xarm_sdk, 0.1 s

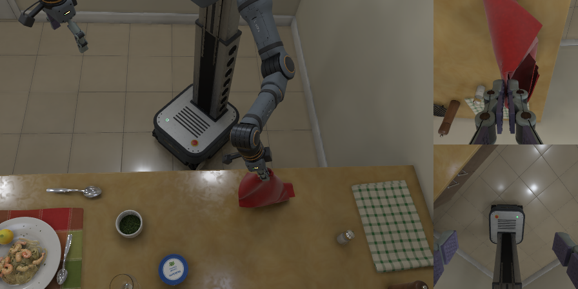R 607 27 501, 0 0 -100, 0 -100 0, 106. L 428 650 234, -19 39 -90, -76 -64 -11, 3. Camera 918 759 1295, -39 -24 -89, -66 75 8
right.set_servo_cartesian([607.3, 27.2, 501.5, 179.9, 0.1, 0.1])
right.set_gripper_position(850)
left.set_servo_cartesian([427.8, 650.5, 234.0, -173.0, 24.7, -47.3])
left.set_gripper_position(25)

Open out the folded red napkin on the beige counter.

right.set_servo_cartesian([607.1, 27.3, 501.8, 179.9, 0.1, 0.0])
left.set_servo_cartesian([436.2, 664.9, 267.5, -168.2, 22.2, -46.8])
left.set_gripper_position(0)
